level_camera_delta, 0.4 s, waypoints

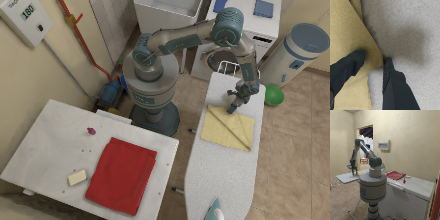R 461 1048 480, -1 100 -1, 57 2 82, 43. Camera 1092, 2 92 39, 100 -2 0

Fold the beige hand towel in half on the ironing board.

R483502478512500492464
